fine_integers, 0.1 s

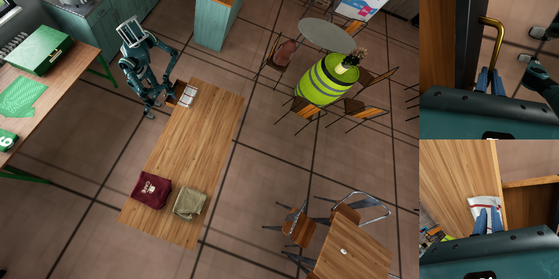R 514 -146 890, 50 0 -87, -87 0 -50, 10. L 334 57 709, 18 -1 -98, -98 -1 -18, 10. Base. Camera 1063 -1213 2724, 1 37 -93, 93 35 15
51397,-14614,88986,-19292,19258,-5209,1017,33358,5656,70921,-21364,21240,-2049,971,0,0,0

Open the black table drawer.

51390,-14602,88998,-19292,19258,-5213,1017,32784,5837,70825,-21299,21387,-1679,485,7,-4,0
